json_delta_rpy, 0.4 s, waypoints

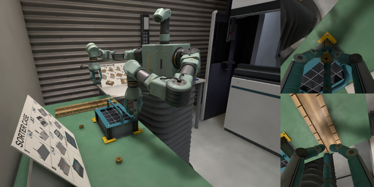R 351 -399 196, 0 -1 -100, -92 -40 0, 14, tips 0 -15 147, 13 7 147, -13 7 146. L 367 99 111, 1 1 -100, 43 90 1, 20, tips 0 17 145, 17 -10 146, -15 -8 145. Base. Camera 816 700 472, -60 -73 -32, -77 64 -3

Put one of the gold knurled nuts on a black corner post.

{"right": {"position": {"x": 0.2, "y": 0.7, "z": 0.1}, "thumb": {"thumb_x": 0.0, "thumb_y": 0.8, "thumb_z": 0.0}, "index": {"index_x": 0.7, "index_y": -0.4, "index_z": -0.2}, "middle": {"middle_x": -0.7, "middle_y": -0.1, "middle_z": 0.0}}, "left": {"position": {"x": -0.3, "y": 2.8, "z": -6.0}, "rotation": {"roll": 0.0, "pitch": 0.0, "yaw": -0.1}, "grip": 0.03, "thumb": {"thumb_x": 0.0, "thumb_y": -17.7, "thumb_z": -9.8}, "index": {"index_x": -25.0, "index_y": 15.7, "index_z": -17.0}, "middle": {"middle_x": 24.6, "middle_y": 10.5, "middle_z": -15.0}}, "base": {"forward": 0.2, "left": 0.2, "turn_left": -0.1}}
